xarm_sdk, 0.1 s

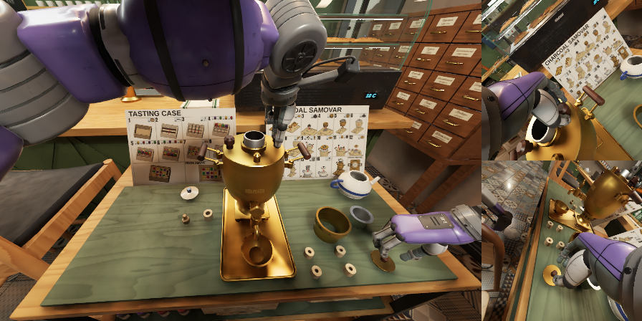R 316 -402 69, 0 0 -100, 46 89 0, 28, tips 15 26 124, 23 68 125, 6 68 126, -10 40 66. L 528 -152 285, -1 0 -100, -95 31 1, 28, tips 15 -25 125, 24 -68 126, 6 -68 125, -10 -42 58. Base. Head -8 37. Camera 195 -12 479, 79 -11 -60, -14 -99 0
right.set_servo_cartesian([315.9, -402.0, 69.2, -179.9, -0.2, 152.7])
right.set_gripper_position(244)
right.move_thumb(15.0, 25.5, 124.5)
right.move_index(23.3, 68.0, 125.4)
right.move_middle(5.8, 68.1, 125.5)
right.move_ring(-9.8, 40.2, 66.1)
left.set_servo_cartesian([528.4, -151.5, 285.5, 179.5, 0.0, -107.8])
left.set_gripper_position(246)
left.move_thumb(15.3, -25.0, 124.7)
left.move_index(24.0, -67.7, 125.7)
left.move_middle(6.3, -68.0, 125.4)
left.move_ring(-9.8, -41.9, 57.6)
base.move(0.0, 0.0, 0.0)
head.move(-8.0, 37.1)

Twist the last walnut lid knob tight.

right.set_servo_cartesian([316.1, -402.2, 69.2, -180.0, -0.2, 152.7])
right.move_thumb(15.1, 25.6, 124.5)
right.move_index(23.4, 68.1, 126.1)
right.move_middle(5.8, 68.1, 125.6)
right.move_ring(-9.8, 40.2, 66.2)
left.set_servo_cartesian([528.2, -153.6, 286.5, 180.0, 0.0, -75.8])
left.set_gripper_position(270)
left.move_thumb(15.4, -24.3, 124.7)
left.move_index(23.2, -69.6, 125.7)
left.move_middle(6.3, -69.7, 125.3)
left.move_ring(-9.8, -40.9, 62.6)
